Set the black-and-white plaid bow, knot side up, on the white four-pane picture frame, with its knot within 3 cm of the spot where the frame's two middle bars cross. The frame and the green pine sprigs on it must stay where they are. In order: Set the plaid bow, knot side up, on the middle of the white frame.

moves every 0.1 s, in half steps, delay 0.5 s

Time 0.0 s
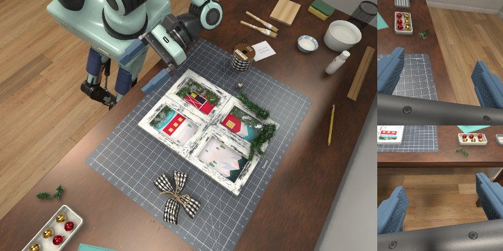C565 R356608357567549444447478418094e348543447 L472617336426537444438494579094e475535387

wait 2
Le506498508
Le511498515
hold
Le515498522
Le516498525
Le519498527
Le519500527
Le520500529
Le523500531
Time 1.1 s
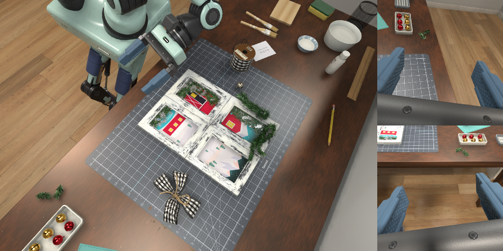C565 R356608357567549444447478418094e348543447 L472617336426537444438494579094e476535389

Le526500534
Le528502538
Le532504542
Le537508549
Le544510556
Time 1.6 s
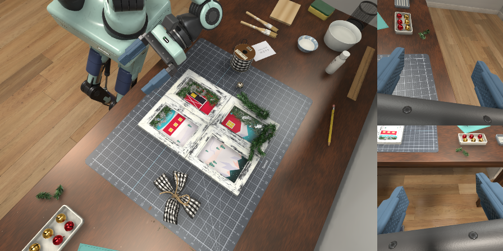C565 R356608357567549444447478418094e348543447 L472617336426537444438494579094e481535395

Le549516562
Le555520568
Le559528572
Le564534573
Le565540571
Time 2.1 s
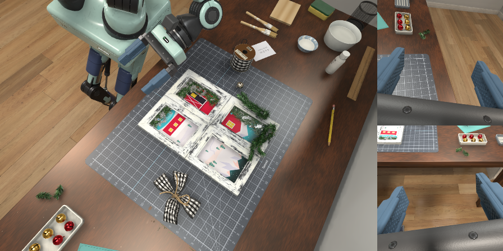C565 R356608357567549444447478418094e348543447 L472617336426537444438494579094e487536403

Le565546569
Le562552566
Le560556562
Le558560558
Le555562552
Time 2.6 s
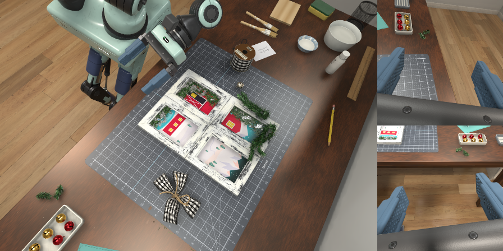C565 R356608357567549444447478418094e348543447 L472617336425537444438494579094e496540414

L504504487501494499500e549554536
L512514463503484497500e539538508
L519522439505472497500e532524483
L525530421508462497500e530518470
L529532416510454495500
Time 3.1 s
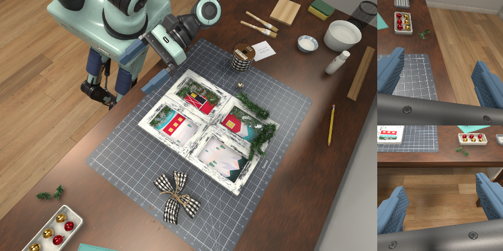C565 R356608357567549444447478418094e348543447 L472617336425537444438494579094e508550427

L531534418510450495500
L531534423508450494500
L530534428508450494500
L529534432511450494500
L529534435511450494500e573602458
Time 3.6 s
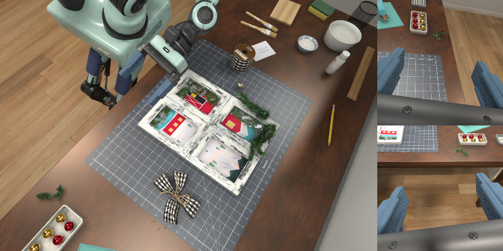C565 R356609357567549444447478418094e348543448 L476621325437540433425493566094e518558427

L529534437511450494500e566604441
L528536439510450495500e554598422
L528538439510448495500e540576410
L529538440510448495500e524562395
L531540442510448495500e509544388
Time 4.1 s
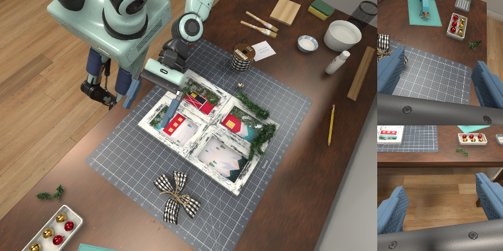C565 R356608357567549444447478418094e348543448 L481627311461546420409492540094e526568423

L531542442508450494500e498532383
L529546440508450494500e488522379
L531550439508450494500e479522377
L531556442508452494500e472530378
L528558447508456494500
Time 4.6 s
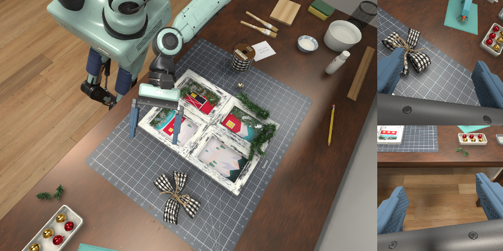C565 R356608357567549444447478418094e348543447 L487634299490552415400494507094e537585409

L523550459507466495500
L514534475
L508518488
hold
hold
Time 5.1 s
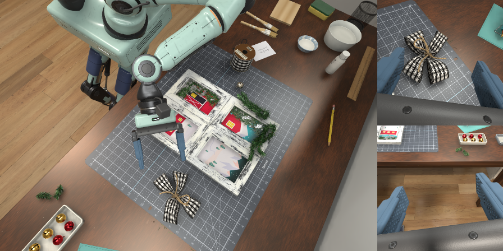C565 R356609357567549444447478418094e348543448 L493644288520557420404498474094e535591385

hold
L505514486
L514530472
L522550458
L526562450
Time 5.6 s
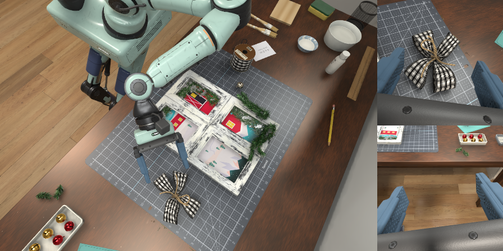C565 R356608357567549444447478418094e348543447 L495650283530559425407500463094e532595375

L524568449
L521570452
L518568459
L515564468
L510554477
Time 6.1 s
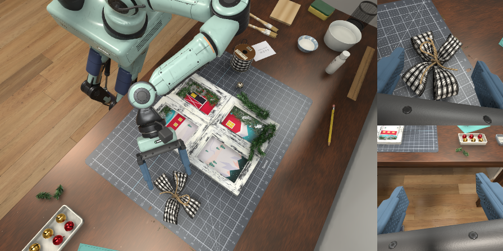C565 R356608357567549444447478418094e348543447 L498656278530559425407500462094e532600372

L508542485
L504526490
hold
hold
L500502500500498500460
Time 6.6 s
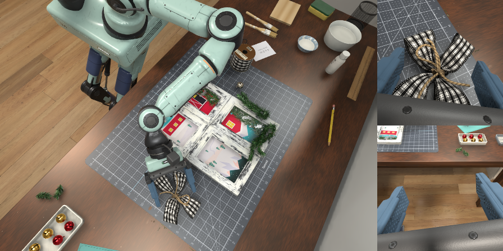C565 R356608357567549444447478418094e348543447 L502669270530559425407500462094e530610368

L501500501500498500460
L501500501500500500460
L500500500500500500460
L500500500500500500460
hold
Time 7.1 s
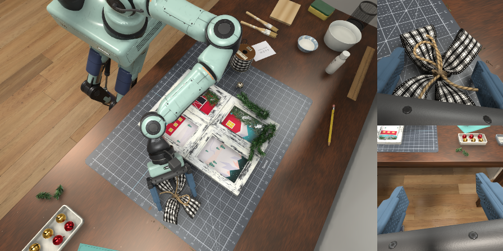C565 R356608357567549444447478418094e348543447 L502672269530559425407500463094e530613367

hold
hold
hold
hold
hold
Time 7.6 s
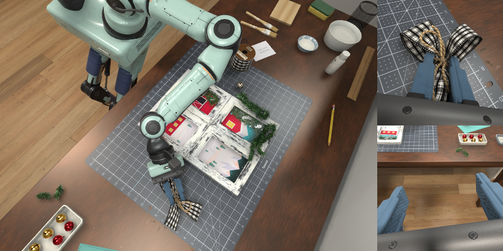C565 R356608357567549444447478418094e348543447 L502672269531559425407500462020e530613367

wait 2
L502474504
L505448512
L516420533500504500500
L524410557503506500500
L537414584503510500500
L544426604503514500500
L551446620504516501500
L552462627504518501500
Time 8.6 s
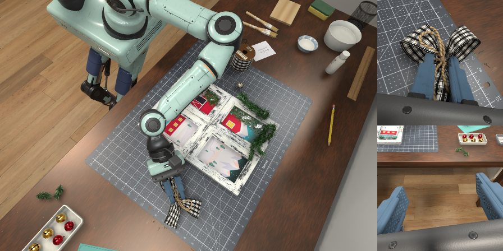C565 R356608357567549444447478418094e348543447 L503668270531559425407500462019e530611368

L555476633504518501500
L556490636504520501500
L556504636503518503500
L554516632501518501500
L549528619501514501500
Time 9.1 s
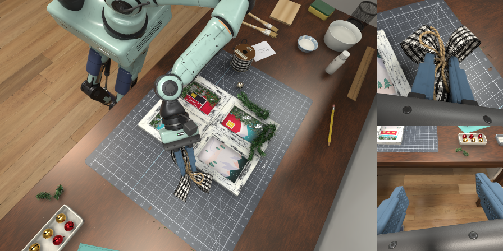C565 R356608357567549444447478418094e348543447 L510653288525560424405500469019e536594387

L544536604501512501500
L534542582
L526544561
L516532536
L508518518
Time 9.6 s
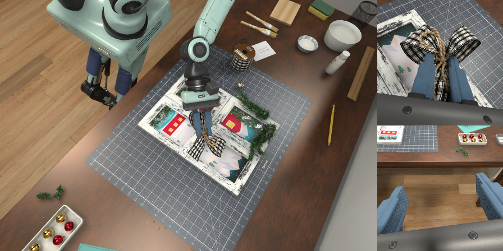C565 R356608357567549444447478418094e348543447 L521652314515562423402500481019e536585420

hold
hold
L500502500
hold
hold
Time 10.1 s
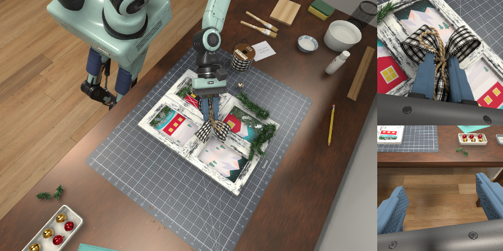C565 R356608357567549444447478418094e348543447 L527660328511562423401500485019e531587439

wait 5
L500520506
L500540508
L501552511e512548505
L499548510e510534501
L499534507e507516498
Le503510497
hold
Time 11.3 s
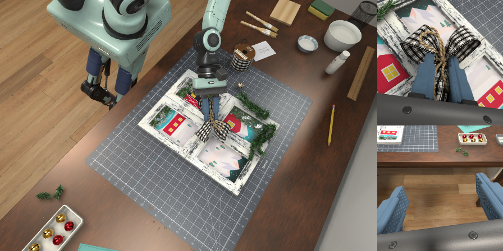C565 R356608357567549444447478418094e348543447 L527661329511563423401500485019e532590439

hold
hold
hold
hold
L500500500501500499540
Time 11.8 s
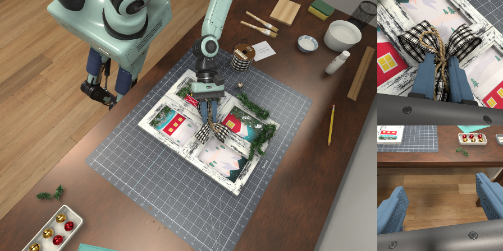C565 R356608357567549444447478418094e348543447 L527669330511562423401500485019e533595439

L500500500501500499540
L500500500500500500540
L500500500500500500535
hold
hold
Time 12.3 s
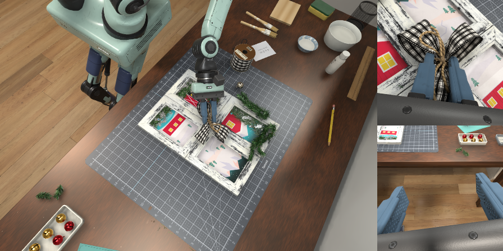C565 R356608357567549444447478418094e348543447 L527669330511562423401500485022e533595439

L500498500
L499486501
L500470503
L499450507501500501500
L499434510504500501500
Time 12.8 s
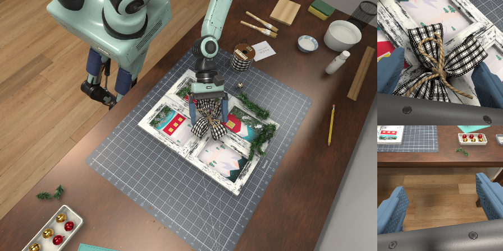C565 R356608357567549444447478418094e348543447 L527669330512563423401500485094e533595439

L498418520
L496408531507502501500
L493400547509502502500
L492398554510500501500
L491424543507500501500
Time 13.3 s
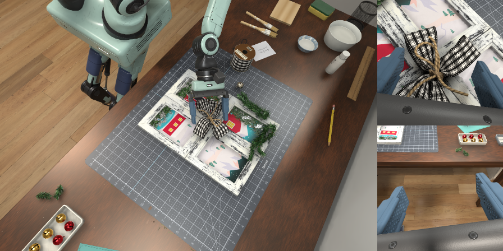C565 R356608357567549444447478418094e348543447 L527665330511563423401500485094e532591439

L493456526
hold
hold
hold
hold
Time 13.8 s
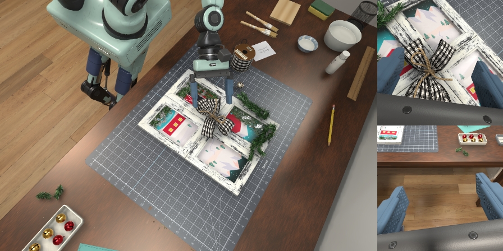C565 R356608357567549444447478418094e348543447 L526645338511567427401500485094e511558440

hold
hold
hold
hold
hold
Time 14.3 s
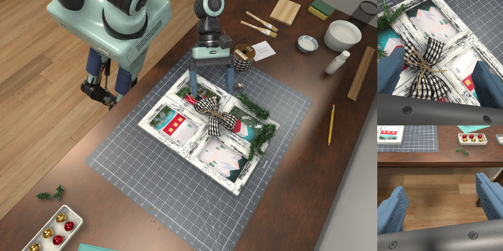C565 R356608357567549444447478418094e348543447 L526642340511568427401500486094e508555440

L512520492501488501500
L523540483501476501500
L533560478501462501500
L533566478503456500500
L530572484503452500500
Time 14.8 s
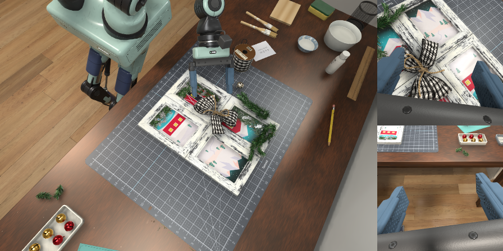C565 R356608357567549444447478418094e348543447 L526642340511568427401500486094e508555440

L525576487503452500500
L519580490503462500500
L514582491501476501500
L510572495500488500500
L504558496500494500466
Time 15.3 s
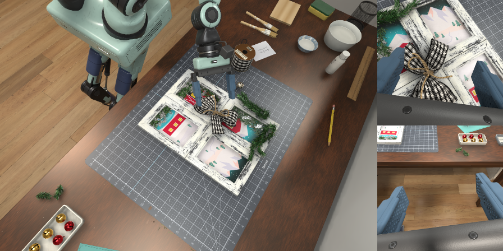C565 R356608357567549444447478418094e348543447 L531650337524569431406500467094e522569439

L497536497
L494518495
hold
hold
hold
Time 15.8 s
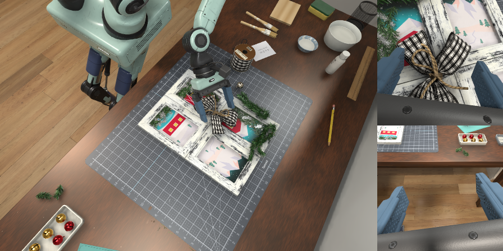C565 R356608357567549444447478418094e348543447 L534665335537569438414500449094e534589433

L499500501500500500460
L500500500500500500460
L500500500500500500467
hold
hold
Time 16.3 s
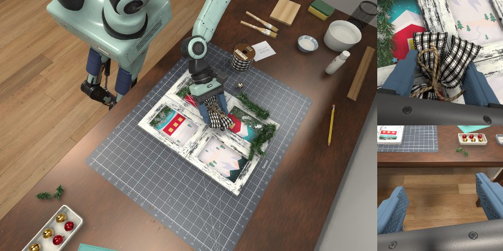C565 R356608357567549444447478418094e348543447 L533669335537569438415500448061e535591432

hold
hold
hold
hold
L500488494
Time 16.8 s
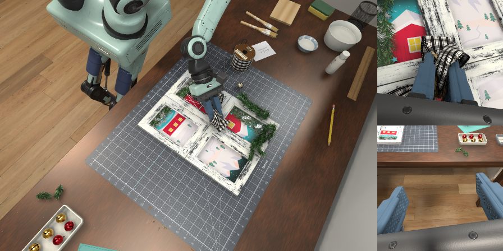C565 R356608357567549444447478418094e348543447 L533668335537569438415500448018e535591432

L498476487500502500500
L497470468500506500500
L496474451500510500500
L495492442500512500500
L496508445500512500500
L496522459
L499526475
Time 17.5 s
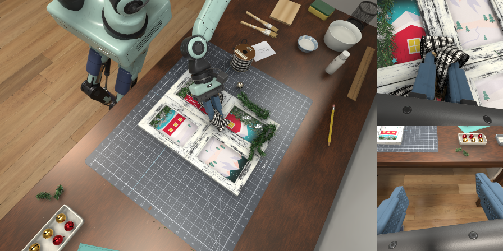C565 R356608357567549444447478418094e348543447 L533667334537569438415500448018e535590431

L498520487
hold
L499504499
hold
hold
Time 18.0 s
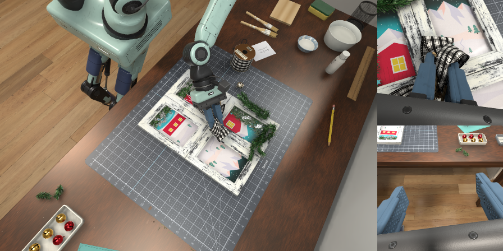C565 R356608357567549444447478418094e348543447 L532666324533570436411500454018e537589422

L500500500500500500522
hold
L500498500
hold
L500498500500500500528
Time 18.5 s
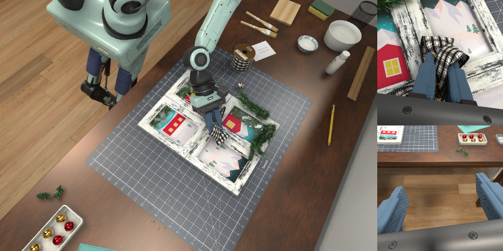C565 R356608357567549444447478418094e348543447 L532668323533569436411500454018e537591421

hold
L500498500
hold
L500498500500500500526
hold
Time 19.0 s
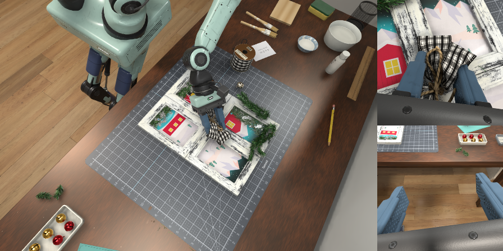C565 R356608357567549444447478418094e348543447 L532668323533570436411500454054e537591421

hold
hold
hold
hold
L492494509
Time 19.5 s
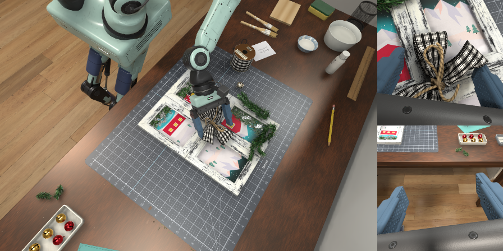C565 R356608357567549444447478418094e348543447 L532668323533570436411500454094e537590421

L483486517
L476472524
L474458525
L477440525500504500500
L480426522500508500500
L484416518500514500500
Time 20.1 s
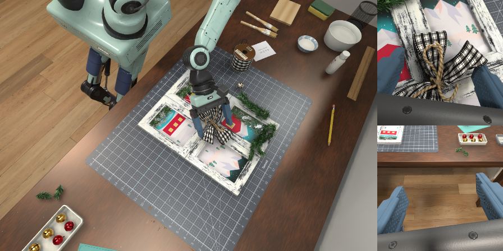C565 R356608357567549444447478418094e348543447 L532667324533570436411500454094e537590421

L487412515500520500500
L487414512500524500500
L488422511500524500500
L492446506500518500500
hold
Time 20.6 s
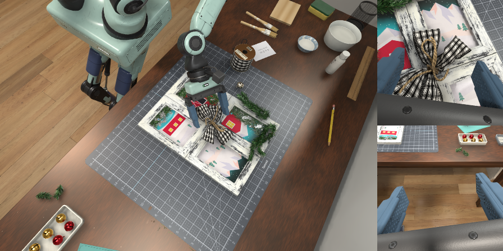C565 R356608357567549444447478418094e348543447 L527655329531569435410500457094e531577428

hold
hold
hold
hold
hold
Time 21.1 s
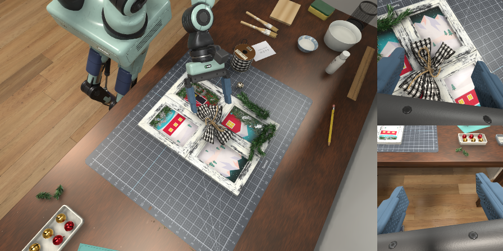C565 R356608357567549444447478418094e348543447 L525642331522570432405500469094e518561433

L500500500
hold
hold
hold
hold
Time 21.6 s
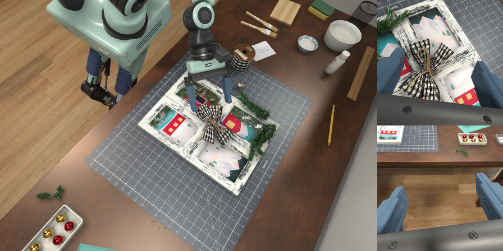C565 R356608357567549444447478418094e348543447 L525642331521570431405500470094e517559433

hold
hold
hold
hold
hold
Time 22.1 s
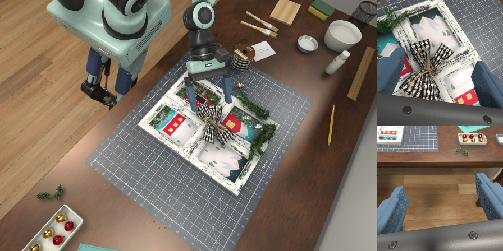C565 R356608357567549444447478418094e348543447 L525642331521570431405500470094e517559433

done
